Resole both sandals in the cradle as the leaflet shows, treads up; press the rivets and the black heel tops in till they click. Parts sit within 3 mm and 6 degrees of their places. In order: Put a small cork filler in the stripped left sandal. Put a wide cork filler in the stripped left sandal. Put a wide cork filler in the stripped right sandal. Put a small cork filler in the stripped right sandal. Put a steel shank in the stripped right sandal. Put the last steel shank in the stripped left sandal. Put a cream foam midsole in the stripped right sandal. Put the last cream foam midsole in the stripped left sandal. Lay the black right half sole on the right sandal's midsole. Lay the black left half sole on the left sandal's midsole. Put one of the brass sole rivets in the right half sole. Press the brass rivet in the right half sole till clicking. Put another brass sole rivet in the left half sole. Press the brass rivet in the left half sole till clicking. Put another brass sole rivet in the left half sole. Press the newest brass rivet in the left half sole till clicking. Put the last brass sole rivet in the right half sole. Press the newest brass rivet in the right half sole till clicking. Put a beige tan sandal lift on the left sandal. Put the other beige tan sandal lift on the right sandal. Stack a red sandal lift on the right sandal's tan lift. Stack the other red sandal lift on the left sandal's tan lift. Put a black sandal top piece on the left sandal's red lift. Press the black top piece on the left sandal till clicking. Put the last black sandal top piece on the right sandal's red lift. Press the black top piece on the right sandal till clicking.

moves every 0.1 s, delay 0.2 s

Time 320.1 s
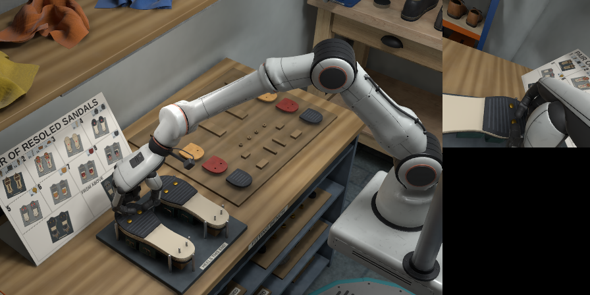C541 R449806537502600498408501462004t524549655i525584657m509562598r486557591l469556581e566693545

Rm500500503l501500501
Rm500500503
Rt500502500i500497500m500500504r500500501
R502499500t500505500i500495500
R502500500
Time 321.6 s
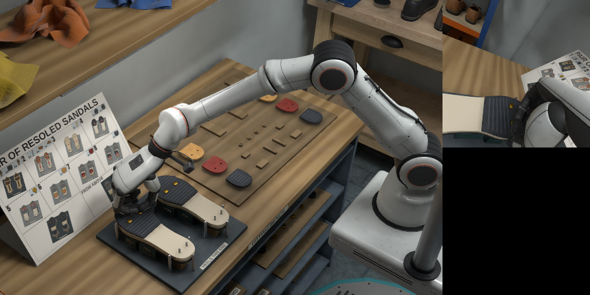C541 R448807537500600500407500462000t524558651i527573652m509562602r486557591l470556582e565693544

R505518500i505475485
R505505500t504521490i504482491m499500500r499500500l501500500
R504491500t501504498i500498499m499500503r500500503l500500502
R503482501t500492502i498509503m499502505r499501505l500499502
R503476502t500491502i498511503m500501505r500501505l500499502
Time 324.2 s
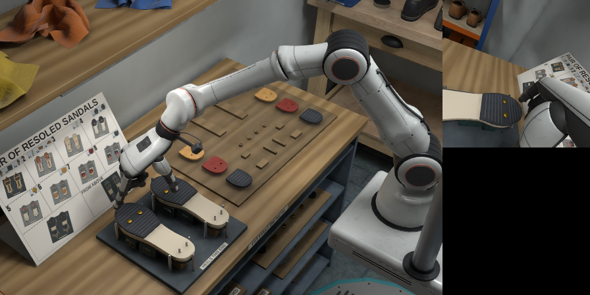C541 R454797543502600501408502462099t521485675i521648676m509562605r486557594l470556585e573687546

R502498501t500508502i500498501
R503493506t500514502i500492502
R505488514500501500500t500511501i500489501
R510491531500508500500t500511500i500489501
R515499549500516500500t500509500i500489500
R518504558500522500500t500511500i500488500
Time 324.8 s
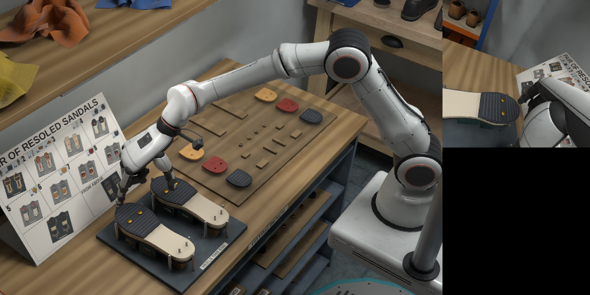C541 R454794546502600501407502462083t522496677i521640678m509562605r486557594l470556585e574686546

R519506560500527500500t500511500i500489500
R519506559501528500500t500510500i500489500
R520505556501527500500t500509500i500489500
R520505553502526500500t500503500i500497500
R520505550502525499500t500505500i500494500m500500499r500500498l500500499
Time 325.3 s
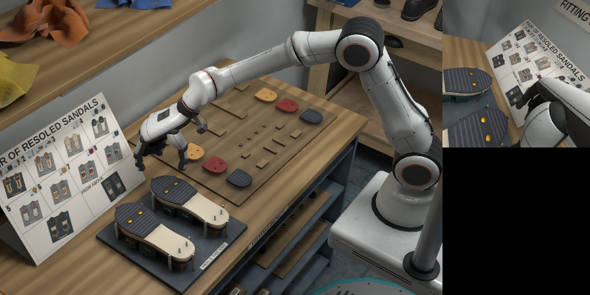C541 R463796575501600499400501504059t522512677i521622678m509562605r486557594l470556585e581682552

R520505547501523499500t500500499i500497500m500499500r499500500l500499500
R521504547502523500500t500503500i500496500l500499500
R522504546502523500500i500497500m500500501r500500501l501500500
R523504546502524499500t500512499i501488498m500500497r500501497l501501498
R525505550502525499500t500502500i500497500m500501500r501500500l500501500
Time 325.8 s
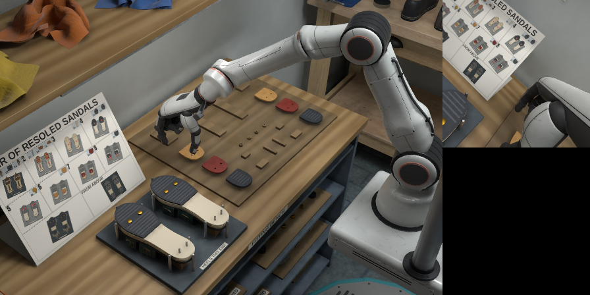C541 R474799602501600498412502548049t522517676i521613678m509562605r486557594l470555585e585681556

R527505553502527499500i500503500m500500501r500500501
R530506553501528499500
R534506555502530499500
R535506554502529499500
R536506553502529499500
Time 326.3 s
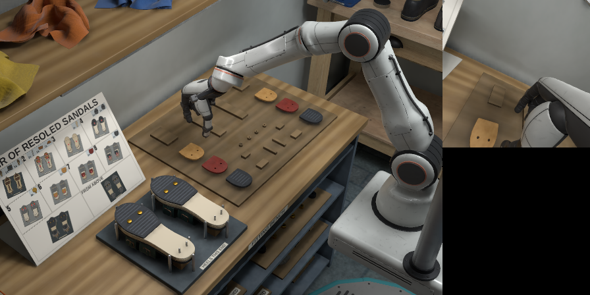C541 R488803629500600497446502584044t522521677i522611678m509562605r486557594l469556585e585683562

R538507552502530499500
R539507550502530499500
R540507549501529499500
R542507549501530499500
R543507547501530499500
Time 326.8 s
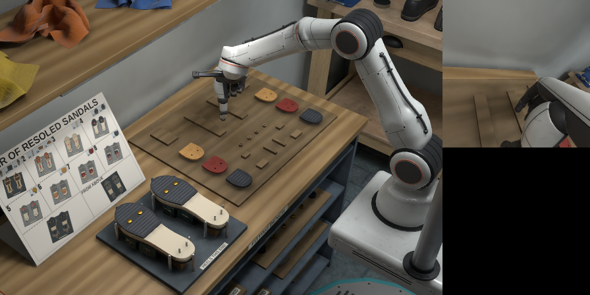C541 R508806658499600498498502600045t522520677i522612678m509562606r486557594l469556585e583688572

R544507545501529499500
R544507544501528498500
R541506540501524498500
R534506533501516499500
R526505524501508499500
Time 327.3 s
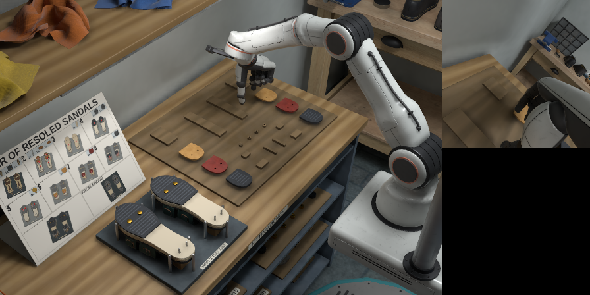C541 R531810684499600498551502586045t522520677i522612678m509562606r486557594l469556585e582698586

R516506514501503499500
R506505506
R502503501
hold
hold
